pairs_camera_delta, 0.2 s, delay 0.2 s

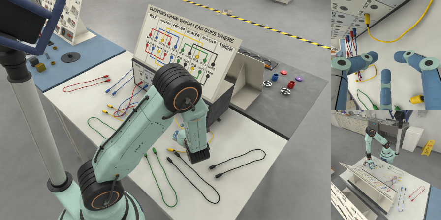R 79 98 1076, -16 -24 96, -11 97 22, 30, tips 0 -23 147, 20 12 147, -20 12 147. Base. Camera 925, 0 -69 -72

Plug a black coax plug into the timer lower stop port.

position x=+12 y=+68 z=-49 rotation rx=+1.1 ry=-11.7 rz=-23.9 grip=+1 index index_x=+0 index_y=+0 index_z=+0 middle middle_x=-1 middle_y=+1 middle_z=+0 | base forward=+0 left=+0 turn_left=+0.0
